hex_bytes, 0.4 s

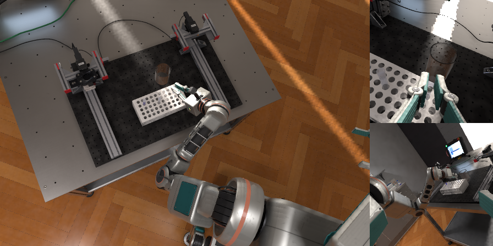R 757 950 204, -96 7 27, 27 39 88, 144. L 117 1171 489, -55 58 60, 74 0 67, 12. Camera 1300, 13 95 27, 99 -13 0

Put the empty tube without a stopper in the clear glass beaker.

800800800800800800003B638466E17FF7D3809EF5
